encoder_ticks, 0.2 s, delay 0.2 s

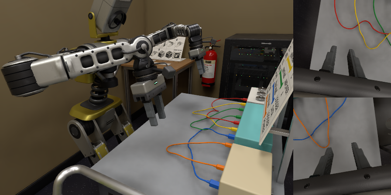R joints 100 61 -87 114 87 -89 52, 449 -258 1016, 27 1 -96, 0 -100 0, 41. L joints 130 69 -117 120 94 -82 49, 415 294 1028, 29 1 -96, 1 -100 0, 25. Torso joints 386. Base. Camera 701 -727 1292, -49 79 -37, 86 51 -3
3186,2747,1061,3340,3041,1030,2638,41,3526,2836,712,3418,3117,1121,2609,25,386,0,0,2048

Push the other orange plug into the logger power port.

3202,2801,1084,3419,3056,1010,2661,41,3526,2836,712,3418,3116,1121,2610,25,386,0,0,2048
